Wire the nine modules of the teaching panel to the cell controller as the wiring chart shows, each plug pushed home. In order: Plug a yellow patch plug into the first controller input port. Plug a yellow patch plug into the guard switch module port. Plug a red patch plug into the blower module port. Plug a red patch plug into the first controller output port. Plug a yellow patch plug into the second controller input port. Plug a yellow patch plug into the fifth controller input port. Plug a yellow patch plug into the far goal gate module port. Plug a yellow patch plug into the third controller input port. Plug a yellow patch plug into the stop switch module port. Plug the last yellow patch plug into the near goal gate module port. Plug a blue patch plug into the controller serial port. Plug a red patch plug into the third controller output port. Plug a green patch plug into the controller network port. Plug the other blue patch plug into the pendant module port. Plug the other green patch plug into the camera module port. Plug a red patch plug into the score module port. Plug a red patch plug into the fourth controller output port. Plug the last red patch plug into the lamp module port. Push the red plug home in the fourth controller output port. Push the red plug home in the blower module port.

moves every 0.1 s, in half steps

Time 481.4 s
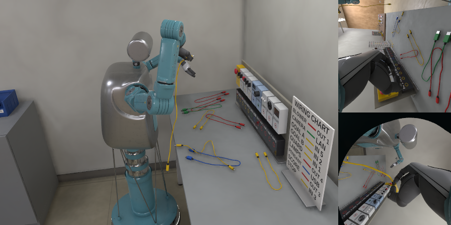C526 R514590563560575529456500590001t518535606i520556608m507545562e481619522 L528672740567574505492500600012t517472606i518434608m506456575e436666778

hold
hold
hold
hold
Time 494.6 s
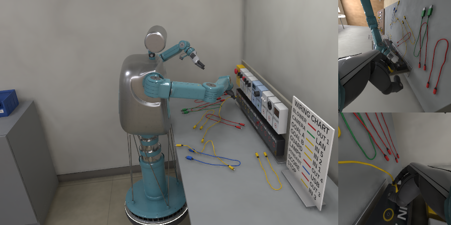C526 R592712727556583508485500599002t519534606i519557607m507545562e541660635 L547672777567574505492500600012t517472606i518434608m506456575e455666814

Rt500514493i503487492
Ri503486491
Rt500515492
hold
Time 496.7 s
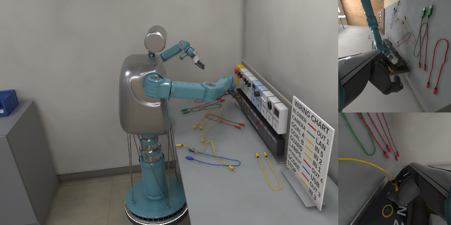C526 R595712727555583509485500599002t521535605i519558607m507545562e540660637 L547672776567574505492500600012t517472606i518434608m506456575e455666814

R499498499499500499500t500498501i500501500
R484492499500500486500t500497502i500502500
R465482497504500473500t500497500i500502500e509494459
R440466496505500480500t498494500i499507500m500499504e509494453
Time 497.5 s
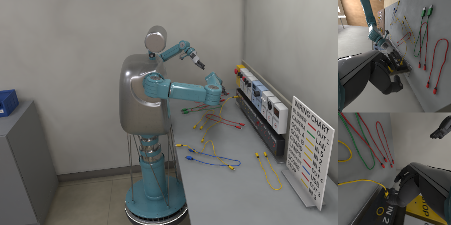C526 R575699719566574510485499599011t518528606i518566607m507543572e542658621 L547672777567574505492501600012t517472606i518434608m506456575e455666814

R474470409499502501500
R486474401t499500500m500501502
R489476398499502501500e481476401
R490478397e474472403
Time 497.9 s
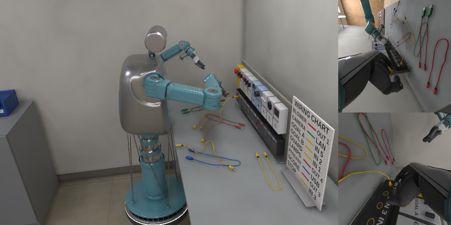C526 R572693698566574509486500599012t517528606i518566607m507544574e540655601 L547672777567574505492501600012t517472606i518434608m506456575e455666814

R490478397499502501500e467472405
R490478397
R492478398499502501500
R492476398
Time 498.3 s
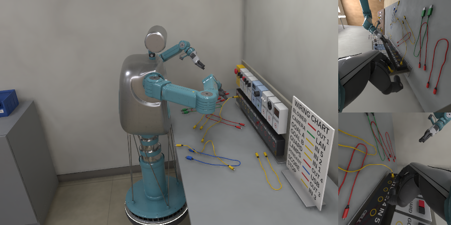C526 R570688677566574508488500599012t517528606i518566607m507544574e531649581 L547672777567574505492501600012t517472606i518434608m506456575e455666814

R490476397
R490476397499502501500
R491478400
R491478400500502500500
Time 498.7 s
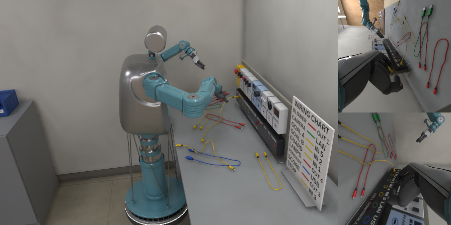C526 R567683655566574508489500599012t517528606i518566607m507544574e515644563 L547672777567574505492501600012t517472606i518434608m506456575e455666814

R492478398
R492476398
R491476400499502501500
R492476398
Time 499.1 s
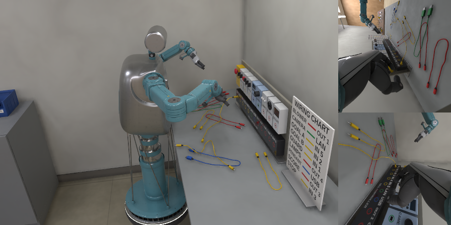C526 R565678633566574507490500599012t517528606i518566607m507544574e495641552 L547672777567574505492501600012t517472606i518434608m506456575e455666814

R492476398
R492476401500502500500
R492478407
R491482422
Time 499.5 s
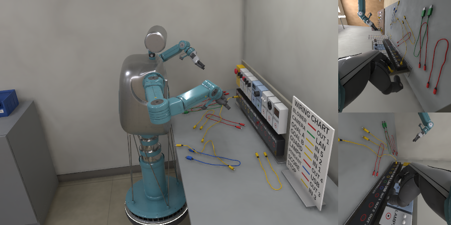C526 R563673613567574506491500600012t517528606i518566607m507544574e477640548 L547672777567574505492500600012t517472606i518434608m506456575e455666814

R494486442
R498492468
R500498489500502500500
hold
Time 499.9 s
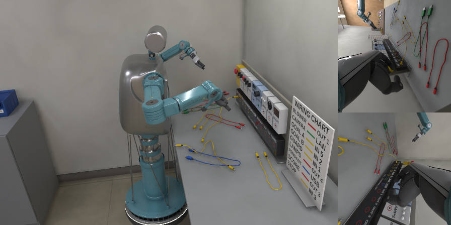C526 R562671607567574506491500600012t517528606i518566607m507544574e472640547 L547672777567574505492500600012t517472606i518434608m506456575e455666814

hold
B500499500
B500491500
B500477500
B501462500
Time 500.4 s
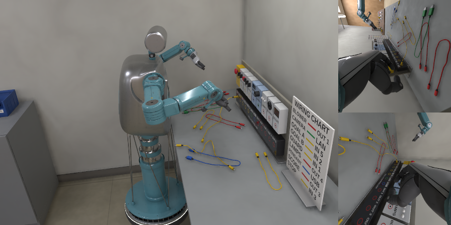C526 R562671603567574506491500600012t517528606i518566607m507544574e473640543 L548673773567574505492501600012t517472606i518434608m506456575e455666810

B501451500
B501446500
B501447500
B501452500
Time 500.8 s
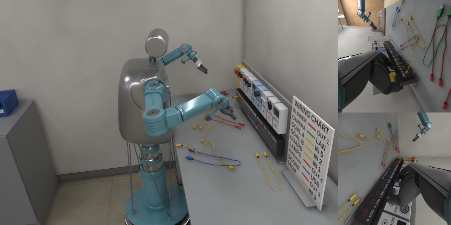C526 R565672580567574506491500600012t517528606i518566607m507544574e475640520 L550672749567574505492500600012t517472606i518434608m506456575e458666787

B501463500
B501478500
hold
hold
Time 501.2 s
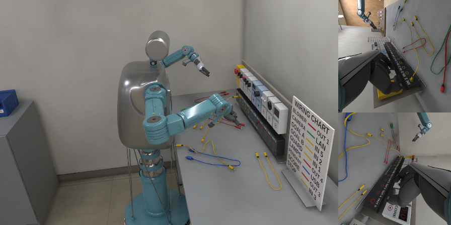C526 R566672568567574506491500600012t517528606i518566607m507544574e476640509 L551672738567574506492500600012t517472606i518434608m506456575e459666776

hold
hold
hold
hold
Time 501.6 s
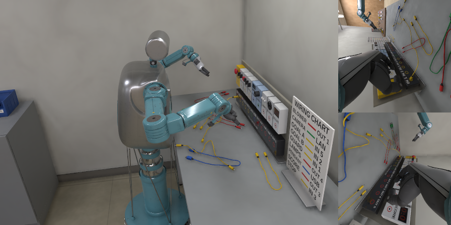C526 R566672569567574506491500600012t517528606i518566607m507544574e476640510 L551672739567574505492500600012t517472606i518434608m506456575e459666777

hold
hold
L497504486500506500500
L495508470500514500500
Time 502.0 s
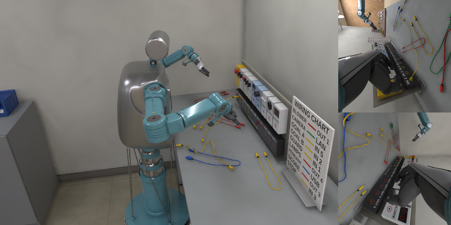C526 R566672569567574506491500600012t517528606i518566607m507544574e476640510 L551673738567574504493500600012t517472606i518434608m506456575e459666777

L492512454500524500500
L490516441500530500500
L490520432500534500500
L488520428500536500500
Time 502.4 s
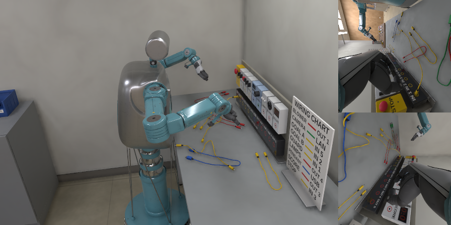C526 R566672569567574506491500600012t517528606i518566607m507544574e476640510 L549676725566574491514500599012t517472606i518434608m506456575e462663778

L487520427500538500500
L486520428500538500500
L487520430500536500500
L488520428500536500500
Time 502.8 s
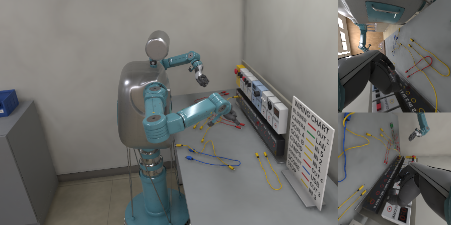C526 R566672569567574506491500600012t517528606i518566607m507544574e476640510 L546680709561574473540500592012t517472606i518434608m506456575e470662778

L488520425500538500500
L488520425500538500500
L487520427499536501500
L488520428499536501500
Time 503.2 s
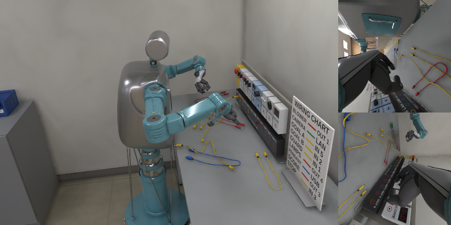C526 R566672569567574506491500600012t517528606i518566607m507544574e476640510 L543685693552574458564500577012t517472606i518434608m506456575e485674770

L487520427500536500500
L487520427500536500500
L488522428500536500500
L488520428500536500500
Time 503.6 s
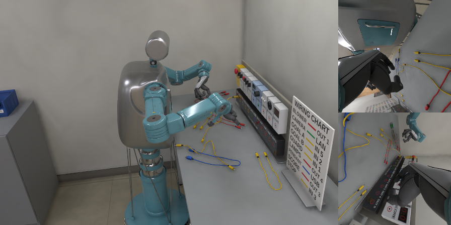C526 R566672569567574506491500600012t517528606i518566607m507544574e476640510 L539689676538574445582500557012t517472606i518434608m506456575e498681759

L487520427500536500500
L487520427500536500500
L488520428500536500500
L488520428500536500500
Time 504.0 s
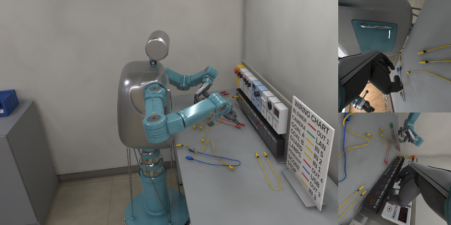C526 R566672569567574506491500600012t517528606i518566607m507544574e476640510 L536694660522574437595500533012t517472606i518434608m506456575e510686744

L487520427500536500500
L487520427500536500500
L488520428500536500500
L488520428499536499500e538490423
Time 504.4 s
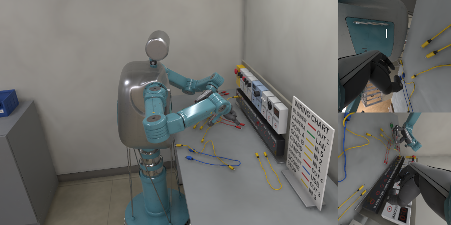C526 R566672569567574506491500600012t517528606i518566607m507544574e476640510 L532698644503574433600500506012t517472606i518434608m506456575e519687728

L487520427499536499500e539476430
L486524428500534500500e542464432
L488540434500532500500e532470434
L492556445500528500500
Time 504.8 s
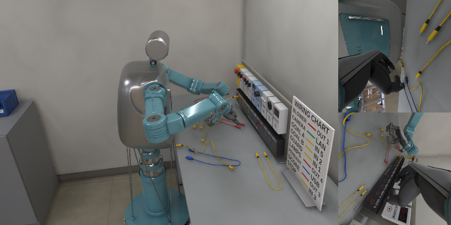C526 R566672569567574506491500600012t517528606i518566607m507544574e476640510 L529704629486574434598500479012t517472606i518434608m506456575e527681712

L493558463501518499500
L497552483
L498532496499502499500
L500512500
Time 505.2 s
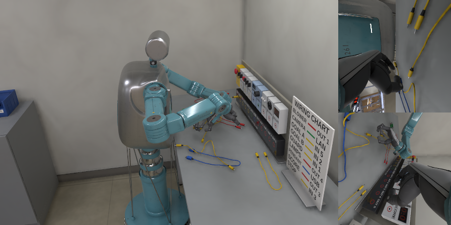C526 R566672569567574506491500600012t517528606i518566607m507544574e476640510 L528715624480574436596500471012t517472606i518434608m506456575e526683705

hold
hold
hold
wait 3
L498518493501494499500
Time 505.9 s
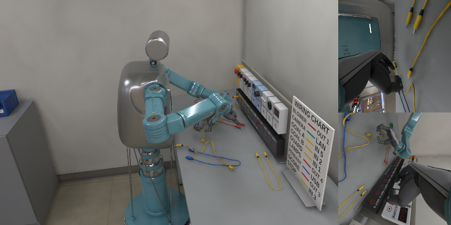C526 R566672569567574506491500600012t517528606i518566607m507544574e476640510 L528715624480574436596500471012t517472606i518434608m506456575e526683705

L498536487501490499500
L498542487500492500500
L498540493500494500500
L498536496
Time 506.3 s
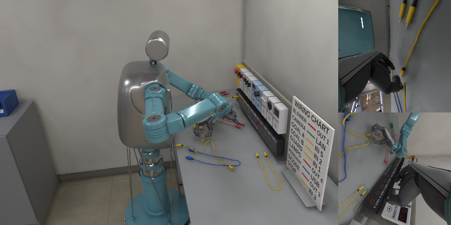C526 R566672569567574506491500600012t517528606i518566607m507544574e476640510 L528723622484574435597500476012t517472606i518434608m506456575e523686704

L500532500
L500524500
L500516500
L500510500
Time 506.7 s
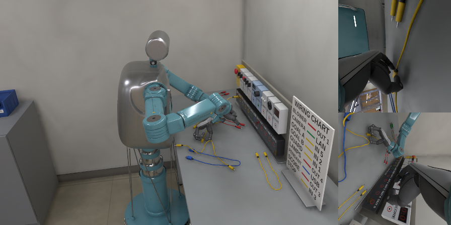C526 R566672569567574506491500600012t517528606i518566607m507544574e476640510 L528729622485574435597500477012t517472606i518434608m506456575e522688704

hold
L500502500
hold
Lt501498500i500502500
Lt500495500i500504500
hold
Li500504500
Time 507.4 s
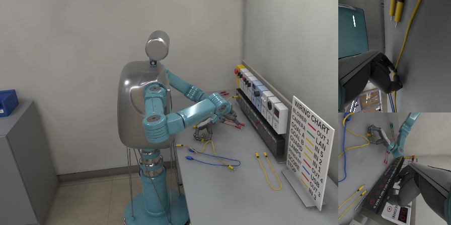C526 R566672569567574506491500600012t517528606i518566607m507544574e476640510 L528729622485574435597500477007t517468606i518437607m506457574e522688704

Li501504500
Li501504500
Lt501499500i501504500
Lt500498501i500504501
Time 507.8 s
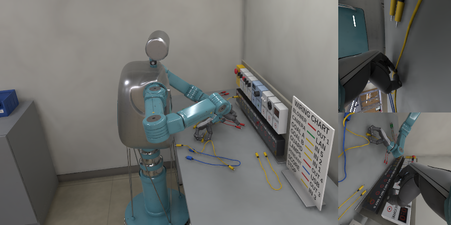C526 R566672569567574506491500600012t517528606i518566607m507544574e476640510 L527729622485574435597500477003t517466606i519440607m506457574e522688704

Lt501497500i500502501
Lt501498499i500502499m500500499
L501504499t501492495i501507495m500500497
Lt502487492i503513492
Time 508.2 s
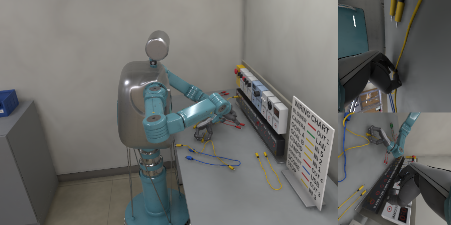C526 R566672569567574506491500600012t517528606i518566607m507544574e476640510 L528729622485574435597500477001t517465606i518441607m506457573e522688703

Lt502486492i503514492m500500497
Lt502485492i503515492m500500497
Lm500500497
L500504500m500500497
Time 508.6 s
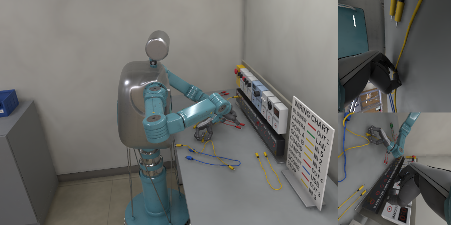C526 R566672569567574506491500600012t517528606i518566607m507544574e476640510 L528729622485574435597500477001t517465606i518441607m506456569e522688703

Lm500500497
hold
Li503515491m500500497
hold
Lm500500497
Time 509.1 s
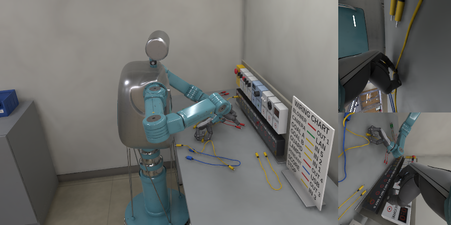C526 R566672569567574506491500600012t517528606i518566607m507544574e476640510 L527728622485574435597500477001t518465606i519441607m506456565e522688703

hold
hold
L501492501m500499499
L501474501
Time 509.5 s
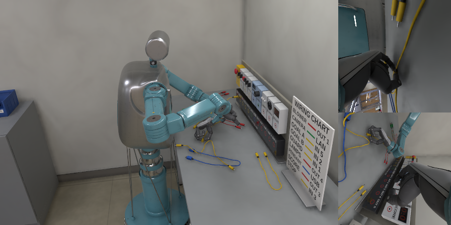C526 R566672569567574506491500600012t517528606i518566607m507544574e476640510 L528727622485575435597500477001t518465606i520442608m506456563e522688704

L500446500t502487493i501513492e516478510
L500424503500498500500t501491495i500510494m500499499
L503410506500490500500t501494497i499507496
L506404508499482501500t501493497
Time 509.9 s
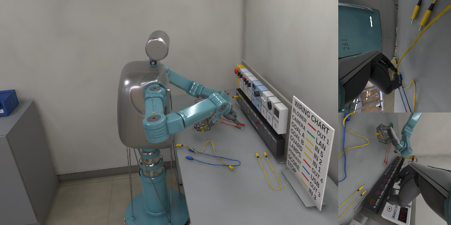C526 R566672569567574506491500600012t517528606i518566607m507544574e476640510 L528711622489575435598499482002t518466606i518442608m506455562e526683707

L510412512499474501500t502491495i502509495
L512424517499468501500t501489494i502510494
L513432518500464500500t501487493i502511493
L512434520500464500500t501491496i502508496e504480545
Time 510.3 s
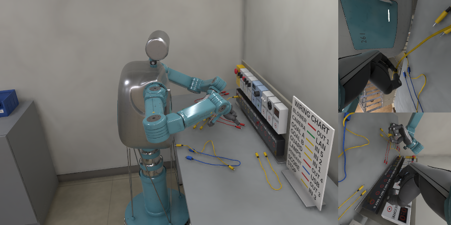C526 R566672569567574506491500600012t517528606i518566607m507544574e476640510 L531694626505575434600499506002t518465606i518442607m506455562e527680715

L512436520499464501500t500493497i501506497e505478544
L513438518499464501500
L515442519499466501500i501506496
L515446522500466500500t501494497
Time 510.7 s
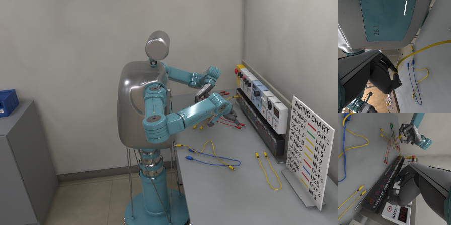C526 R566672569567574506491500600012t517528606i518566607m507544574e476640510 L535681630522574437595499532002t517465606i519442608m506455562e528675724

L518452525500464500500
L519456526499464501500
L521462531499464501500
L522466532500464500500
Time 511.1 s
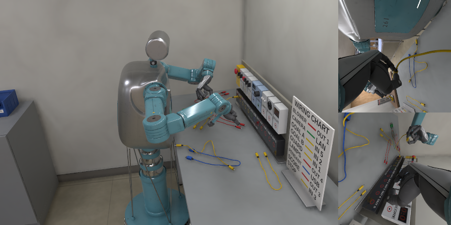C526 R566672569567574506491500600012t517528606i518566607m507544574e476640510 L540672637538574445582500557002t518465606i519442607m506455562e527671732

L523470533500464500500
L525476535500466500500
L528482538500466500500
L531484540500464500500
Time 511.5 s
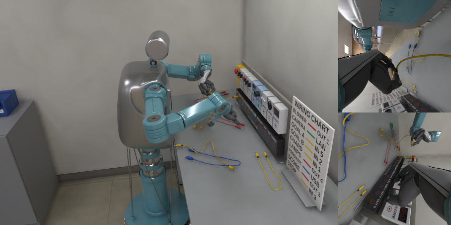C526 R566672569567574506491500600012t517528606i518566607m507544574e476640510 L546667645551574457565500576002t518465606i519442607m506455562e525667739

L531488543500464500500
L529492545500464500500
L531496546500464500500
L532500547501464499500
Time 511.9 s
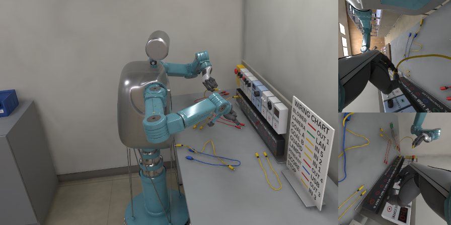C526 R566672569567574506491500600012t517528606i518566607m507544574e476640510 L553665655561574472542500591002t518465606i519442607m506455562e521665747

L534502549501464499500
L535504550500464500500
L538506553500464500500
L541510556500464500500
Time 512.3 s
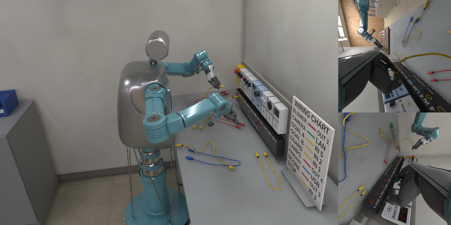C526 R566672569567574506491500600012t517528606i518566607m507544574e476640510 L561666667566574489516500599002t518465606i519442607m506455562e517664753

L544520561500464500500
L545528565500466500500
L551540565500474500500
L559552559501484499500
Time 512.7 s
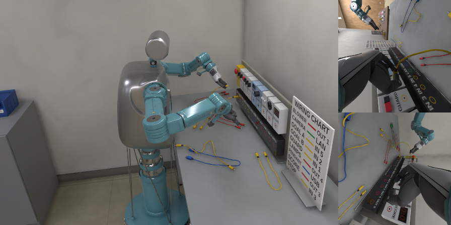C526 R566672569567574506491500600012t517528606i518566607m507544574e476640510 L572674681567574504494500600002t518465606i519442607m506455562e510666759

L566552546501490499500
L572546532t500493497i501508496m500500501
L563534518500498500500t500491496i501509495
L547522509t501489495i502510494
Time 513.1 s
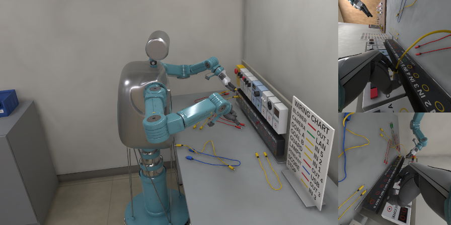C526 R566672569567574506491500600012t517528606i518566607m507544574e476640510 L586683687566575506491500600002t518466606i518442607m506455563e509670758

L526510502t501488494i502512493
L510504501t501492496i502509495m500500499
Lt500494497i500507496
hold
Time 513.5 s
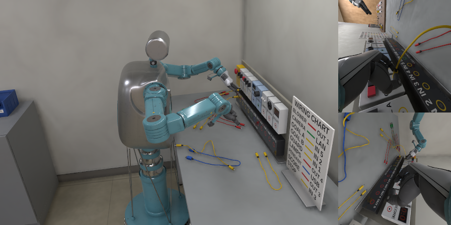C526 R566672569567574506491500600012t517528606i518566607m507544574e476640510 L588683688567574506491500600002t518466607i518442607m506455562e510670757

Li501507496
hold
hold
L513500498500500503500
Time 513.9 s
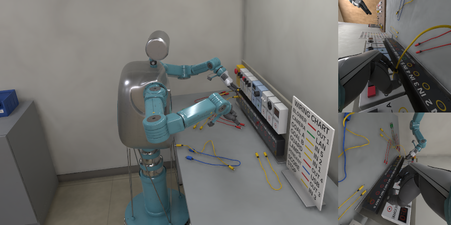C526 R566672569567574506491500600012t517528606i518566607m507544574e476640510 L588684688567574506491500600002t518466606i518442607m506455562e510670757

L524502498499500507500
L524502498
L520500500
L516500501
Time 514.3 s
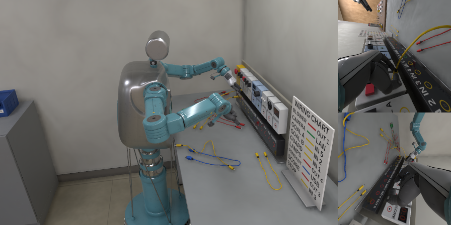C526 R566672569567574506491500600012t517528606i518566607m507544574e476640510 L593684687564576506491500600002t518466606i518442607m506455562e513669754

L511500503
L510500501
L510500501
L507500501
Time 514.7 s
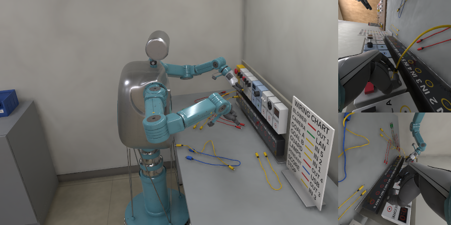C526 R566672569567574506491500600012t517528606i518566607m507544574e476640510 L595684688564576506491500600002t518466606i518442607m506455562e514669753

L507498501t500493496m500500501
L507500501t500491495i502509495
Lt500489494i502510494
L504500501t500487494i502512493
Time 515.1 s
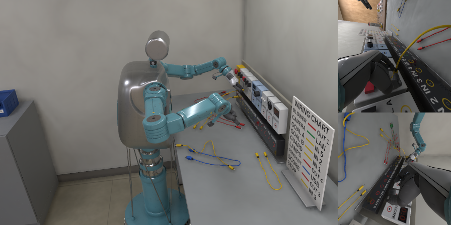C526 R566672569567574506491500600012t517528606i518566607m507544574e476640510 L596684688564576506491500600002t518466606i518442607m506455563e515669753

Lt500486493i502513492
Lt501484491i503514491
hold
hold
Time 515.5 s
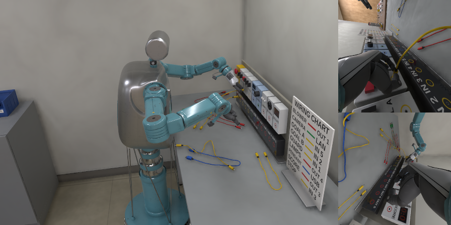C526 R566672569567574506491500600012t517528606i518566607m507544574e476640510 L596684688564576506491500600002t518466606i520442607m506455563e515669753

hold
hold
hold
L509500503
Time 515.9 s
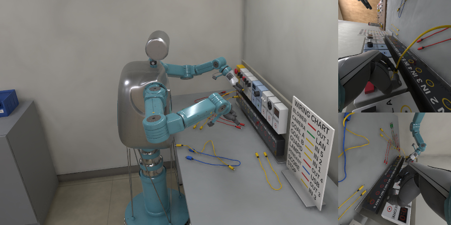C526 R566672569567574506491500600012t517528606i518566607m507544574e476640510 L596684688564576506491500600002t518466607i519442607m506455563e515669753

L511500503
L513500504
L513500504
L516500504
